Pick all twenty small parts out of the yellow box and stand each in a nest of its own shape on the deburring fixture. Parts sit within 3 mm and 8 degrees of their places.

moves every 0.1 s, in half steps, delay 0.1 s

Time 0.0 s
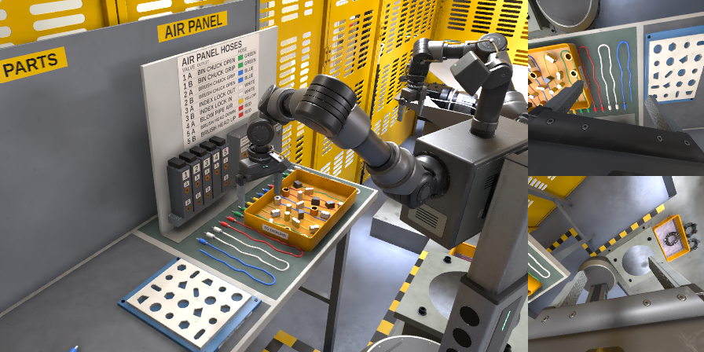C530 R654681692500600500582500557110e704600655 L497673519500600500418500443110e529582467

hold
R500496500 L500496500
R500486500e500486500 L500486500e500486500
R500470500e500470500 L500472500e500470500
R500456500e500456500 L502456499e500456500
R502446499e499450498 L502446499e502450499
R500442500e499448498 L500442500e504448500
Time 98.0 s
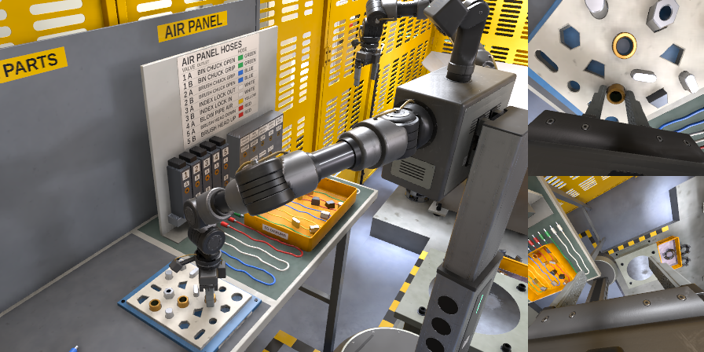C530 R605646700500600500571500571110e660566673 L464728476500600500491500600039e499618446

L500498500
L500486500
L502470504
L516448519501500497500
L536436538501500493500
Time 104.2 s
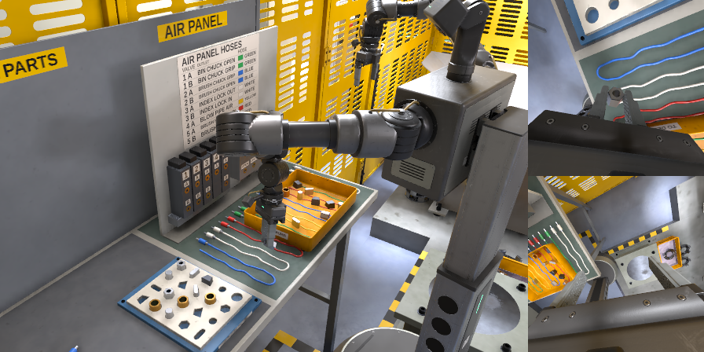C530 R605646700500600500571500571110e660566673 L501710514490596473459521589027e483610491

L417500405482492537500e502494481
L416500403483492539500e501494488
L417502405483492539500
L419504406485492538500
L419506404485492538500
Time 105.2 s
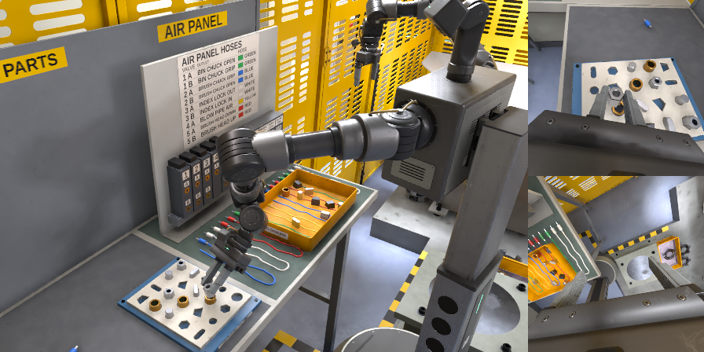C530 R605646700500600500571500571110e660566673 L461713469443564448437507578027e485617477

L433526419491498528500e522548448
L449528436493498519500e521540450
L470528461496500511500e512528470
L488520484
hold
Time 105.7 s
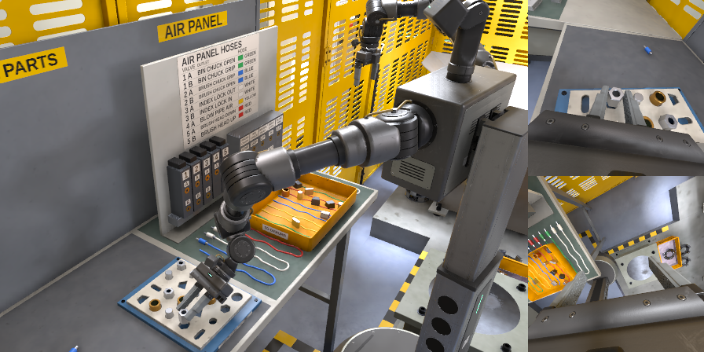C530 R604645700500600500571500571110e660566673 L448720454434550444435500576027e489627469

hold
hold
hold
hold
hold
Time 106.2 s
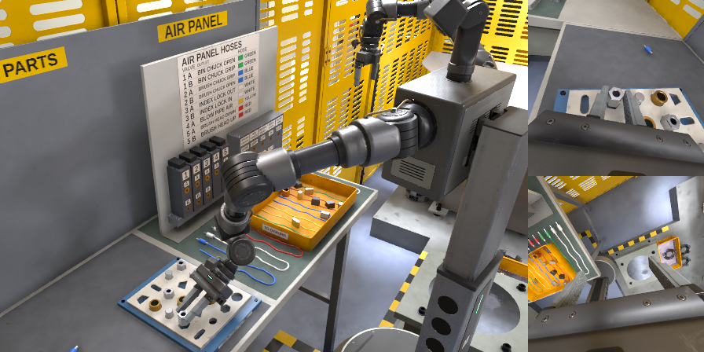C530 R605646700500600500571500571110e660566673 L448720455434550444435500576027e489627468

L500508500
L499514498e504512494
L499520498e504516498
L501520497e505516496
L502518499e504514498
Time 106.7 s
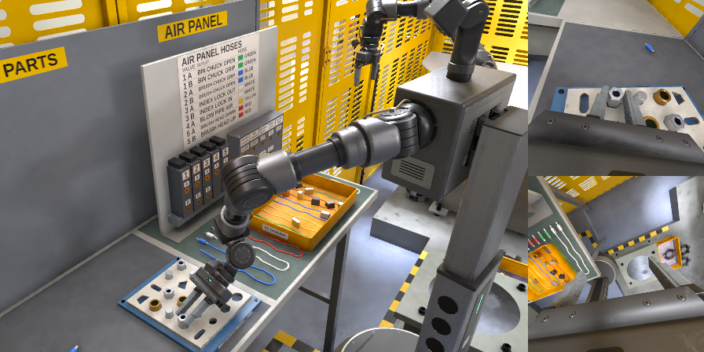C530 R605646700500600500571500571110e660566673 L448723454434550444435500576027e489629468

L499514498500500500510e504512494
L500506500500500500508
hold
L500502500
L500500500
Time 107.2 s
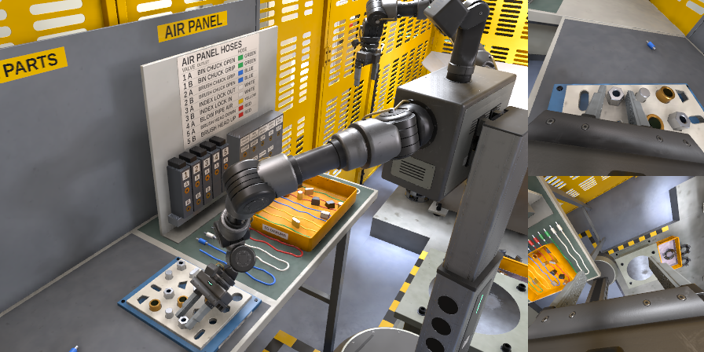C530 R605646700500600500571500571110e660566673 L448725454434550444435500576035e490632468

L500488500e505494482
L504474505e507490472
L521462525499504494500e504488480
L537460555499508483500e490480516
L552464581495516471500e470460563
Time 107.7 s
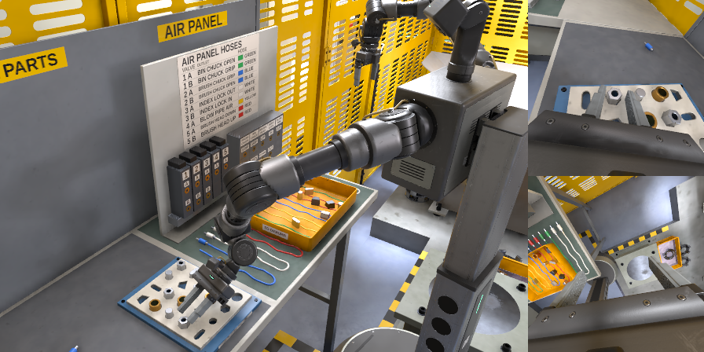C530 R605646700500600500571500571110e659566673 L451721457435552445437502577035e491630464

L562472597492522464491e459446599
L566478601489526459500e464444610
L569482598489526459500e472450595
L572486599491526458500e482462584
L572490601494528459500e488470572
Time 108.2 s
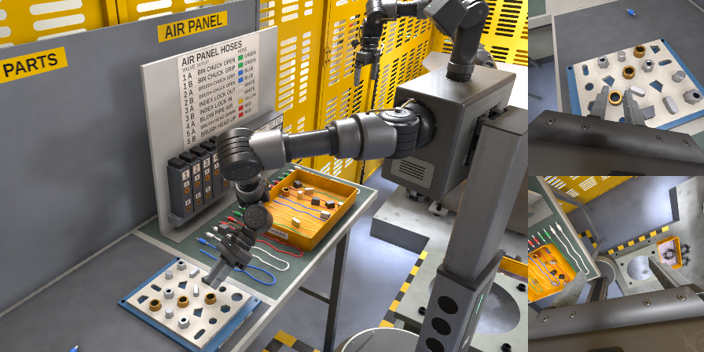C530 R605646701500600500571500571110e660565673 L466715480443568453457524587026e484620483

L572494603495532458500e493474563
L570494604496534460500e494474563
L573498607498536459500
L573498607499536461500
L574500604500536462500
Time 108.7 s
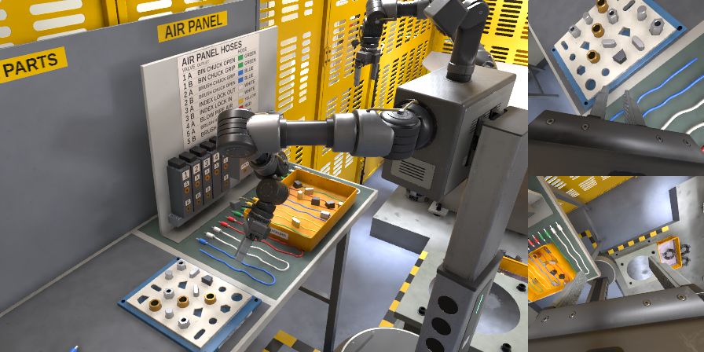C530 R605646700500600500571500571110e660566673 L483713505457583464492536593026e483613500

L572500605502538463500
L572502605503540465500e506488559
L572504605506540466500
L573506607507542468500
L574508604510542469500
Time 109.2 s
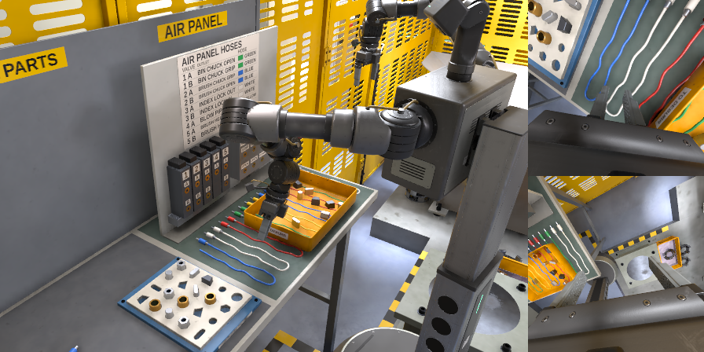C530 R605646700500600500571500571110e660565673 L503714532475594479536529588026e484611516

L573510607510542471500
L572512605510542471500e510510548
L572516605513544472500e516516548
L572522603514544473500e513520545
L565526593515538480500
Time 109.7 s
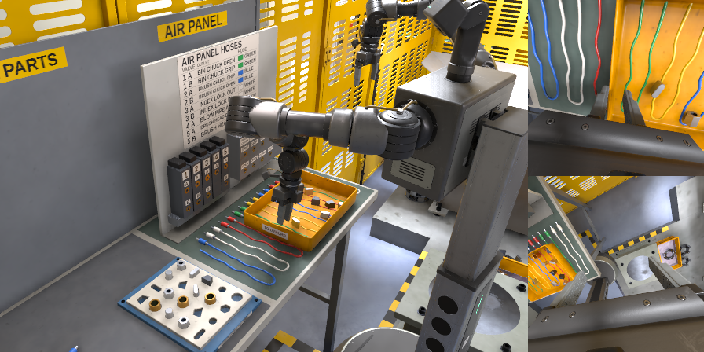C530 R605646700500600500571500571110e660566673 L519717555491599492568512573026e487614526

L556530580512530483500
L539530554508518489500
L522526532
L508516512504502498500
hold
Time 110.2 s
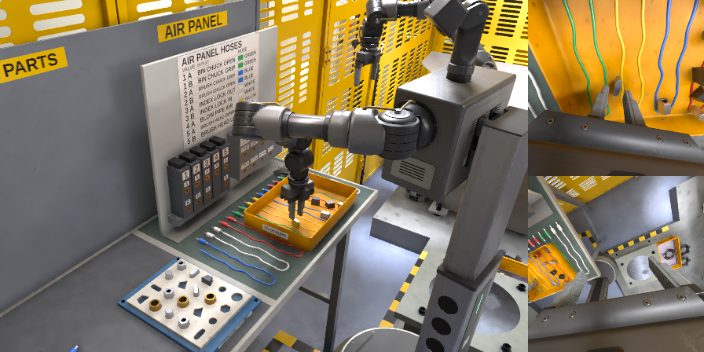C530 R605646700500600500571500571110e660566673 L529723570500600499580500560026e491621535

hold
hold
hold
L501514502
L503526501
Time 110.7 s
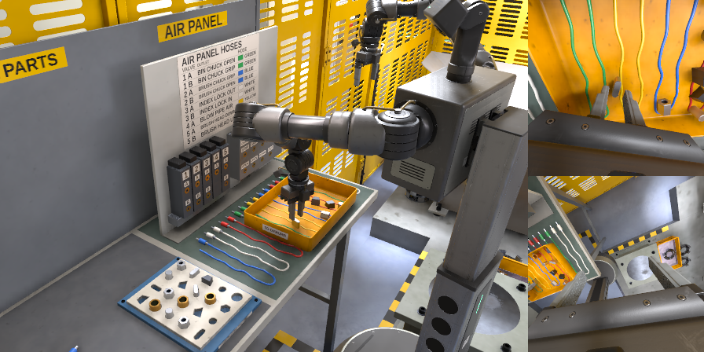C530 R605646700500600500571500571110e660566673 L529724570501600500580499560026e491622535

L502532499
L500524500
L499514498
L500506500
hold
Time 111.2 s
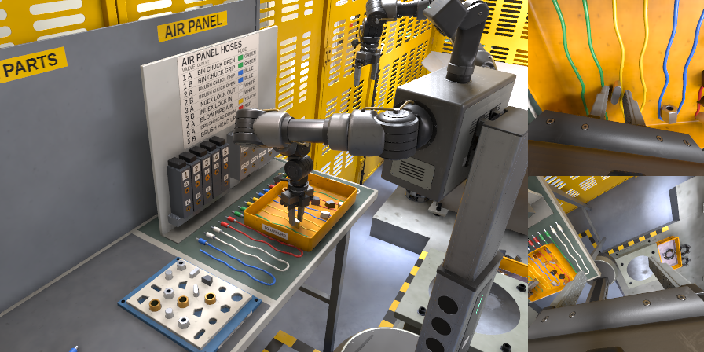C530 R605646700500600500571500571110e660566673 L529729570501600500580499560026e491626535

L500500500500500500474
hold
hold
hold
hold
hold
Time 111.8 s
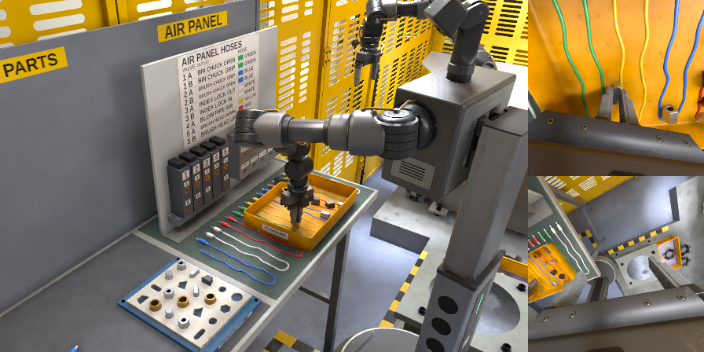C530 R605646700500600500571500571110e660566673 L529730570501600500580499560012e491626535

L502498499
L502486499
L497468499
L483444488500498500500
L467426472500496500500e480434458
L442430452500494500500
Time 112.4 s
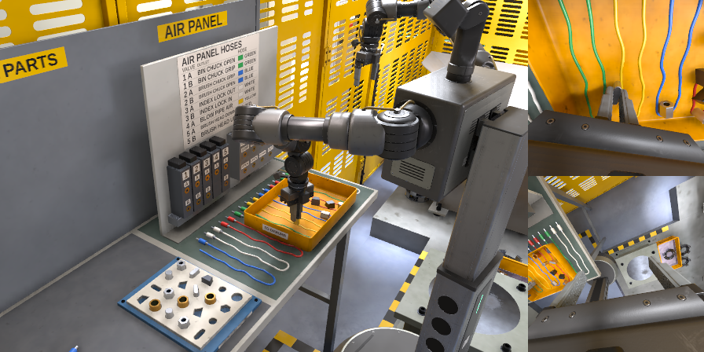C530 R605646700500600500571500571110e660566673 L527722568500600500580499560012e489619531

L423446437498492501500
L409470426498492501500
L405486426500492500500
L404498424500492500500
L403500422500490500500e496490389
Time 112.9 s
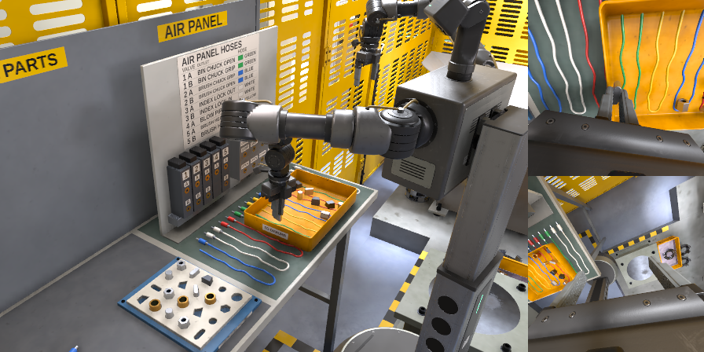C530 R605646700500600500571500571110e660565673 L510713555500600500576500564012e484611510

L403498422500490500500
L403498422500492500500e507506399
L403498422500492500500e510508404
L405500421498492501500e511506421
L401500423499490503500
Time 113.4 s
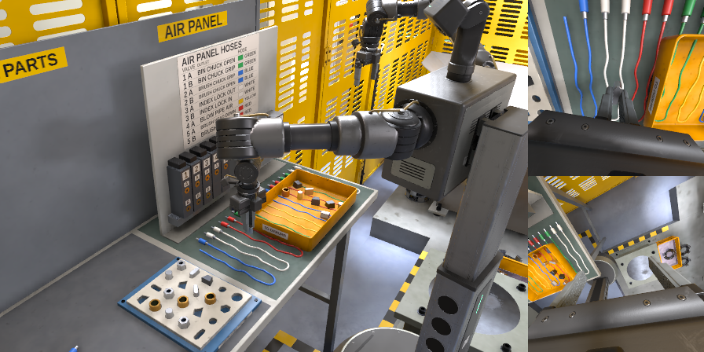C530 R605646700500600500571500571110e660566673 L486713536501600500572499570012e484611485

L404500424499490503500
L404498424500492500500
L403498422500492500500
L403498422500492500500
L404500424499490503500
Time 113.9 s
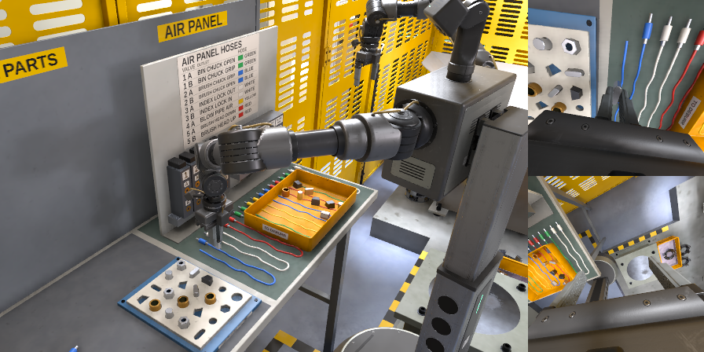C530 R605646700500600500571500571110e660566673 L460713516501600500566499575012e487612471

L401500423499490503500
L401500423499490503500
L404506424500492500500
L407514425500492500500
L418528435498494501500
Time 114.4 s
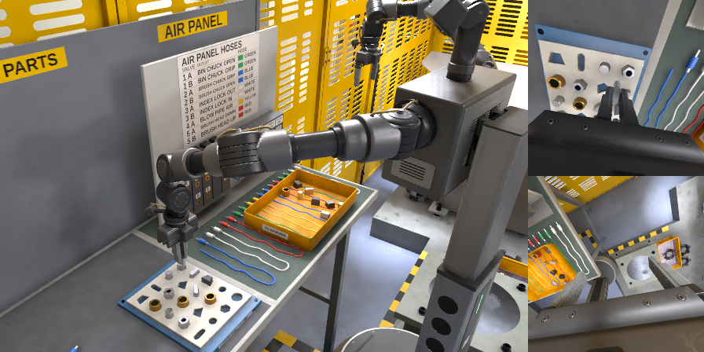C530 R605646700500600500571500571110e660566673 L439713499501600500560499580012e486614473

L433540448499494503500
L456544468e499578576
L480538485
L495524498498500501500
hold
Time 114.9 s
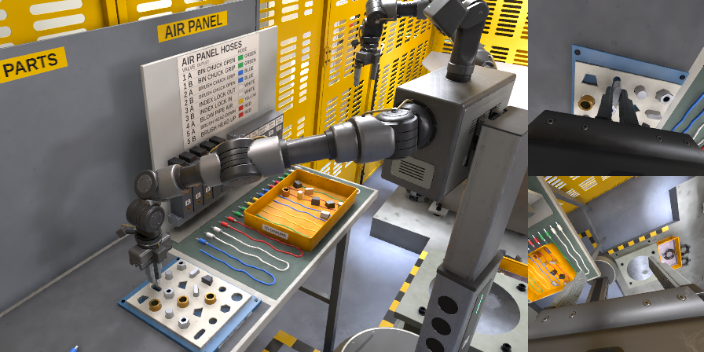C530 R604646700500600500571500571110e660566673 L425721488501600501557499582012e485629490

hold
hold
hold
L500508500
L502514499
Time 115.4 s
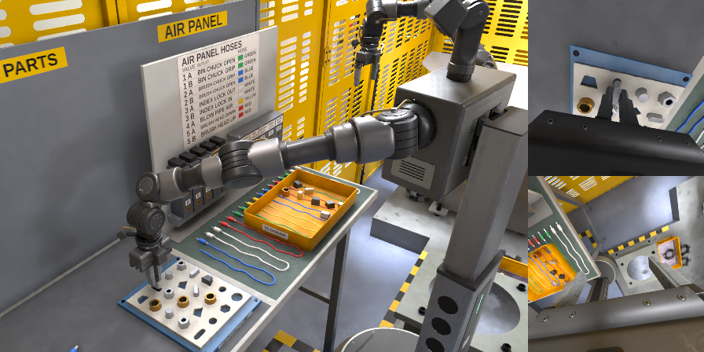C530 R605646700500600500571500571110e660566673 L424723488500600500557500582012e485631492

L502520499
L502518499
L500516500
L500512500500500500510
L501508502500500500508
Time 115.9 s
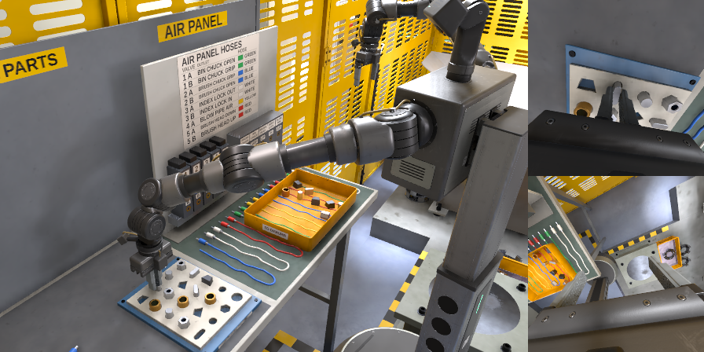C530 R605646700500600500571500571110e660566673 L425727488501600500557500582012e486635494

hold
L500502500
L499498498
L500486500
L503470501
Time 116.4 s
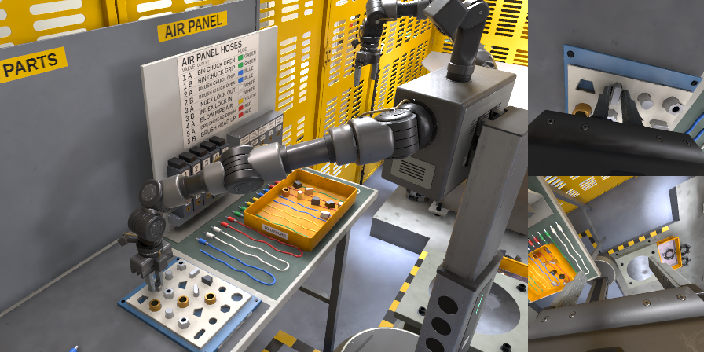C530 R605646700500600500571500571110e660566673 L425728488500600500557500582020e486635494

L511450508
L523440520
L548454546
L573478569499500498513e511466421
L587492585e513486439
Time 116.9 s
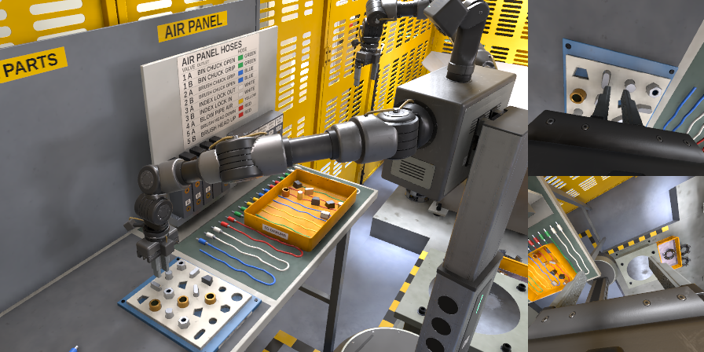C530 R605646700500600500571500571110e659566673 L431718494500600500557500582020e485622482

L589496588e511494462
L590500590502500499500e506492480
L591502589
L591502589
L590500590
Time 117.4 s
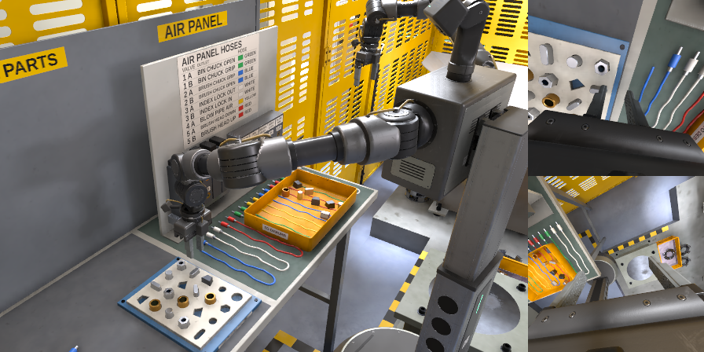C530 R605646700500600500571500571110e660566673 L454717517500600500557500582033e487620473

L588502591
L588502591499502498500
L586502592
L586500592
L584500593e491508573
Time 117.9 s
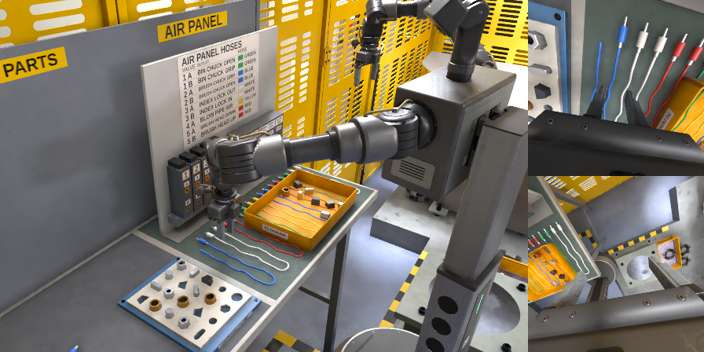C530 R605646700500600500571500571110e660566673 L475717539500600500557500582033e484623485

L584500593e492504581
L582500594
L581500596e500504598
L581500594e504496602
L579498595e511494610
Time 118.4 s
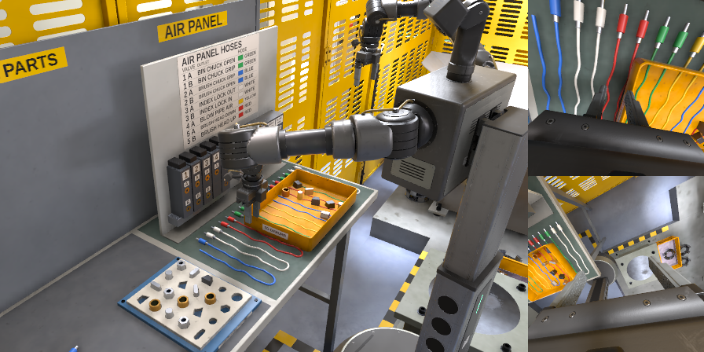C530 R605646700500600500571500571110e660566673 L493717559500600500557500582033e484624502

L579498595e518498611
L579500600e526490619
L579500600e533492615
L576500599e541496613
L576498599e547506608
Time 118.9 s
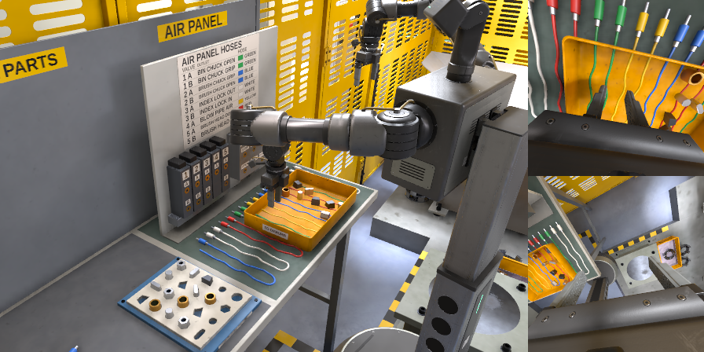C530 R605646700500600500571500571110e660566673 L512717583501600500557500582033e489622530

L575500597
L576500599502502499500
L573504598
L564514587
L554524572
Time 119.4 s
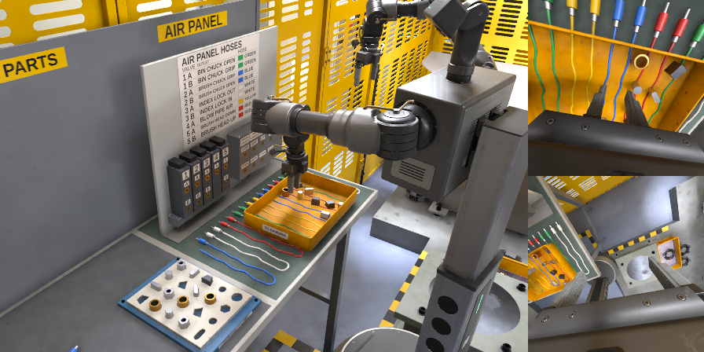C530 R605646700500600500571500571110e659566673 L531718606501600500558500581033e502625555

L531530543501500502500
L513530518
L500520500
L498510496
hold
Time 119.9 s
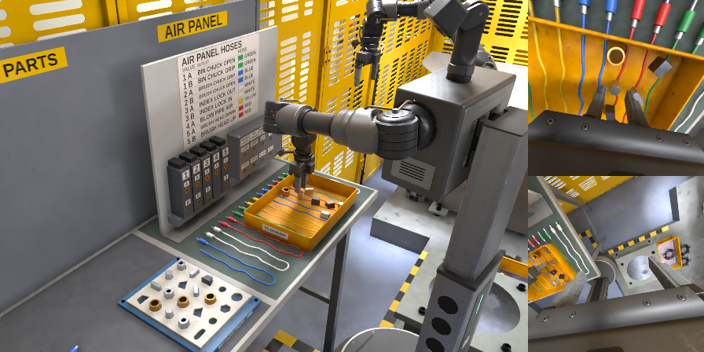C530 R605646700500600500571500571110e659566673 L536724614500600500558500581033e512629564

L500500500
hold
L500506500
L499520498
L499528498
